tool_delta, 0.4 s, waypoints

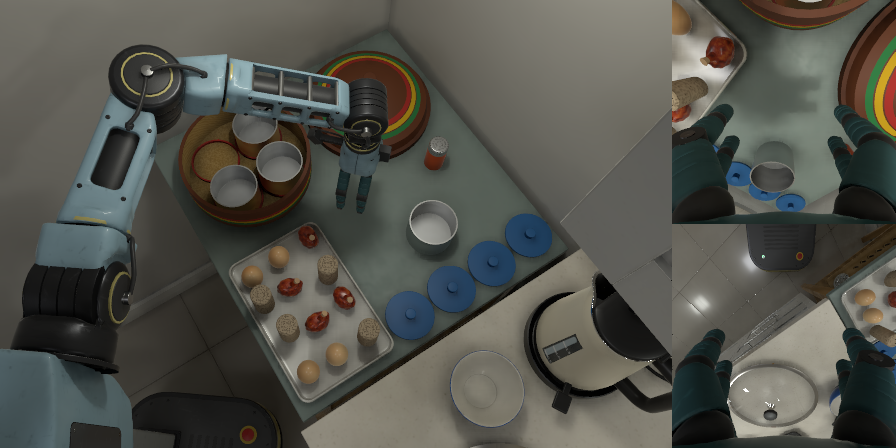R -40 799 -73, 0 100 0, 8 0 100, 112, tips 19 -66 131, 19 66 131, -19 66 131, -19 -66 131. L 41 922 470, -1 100 -1, 26 1 97, 98, tips 19 57 131, 19 -58 131, -19 -57 131, -19 57 131. Base. Camera 1898, 0 93 38, 100 0 0

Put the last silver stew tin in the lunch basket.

R500500500 L344478514499499500499t500500500m500500500r500500500 B500500500
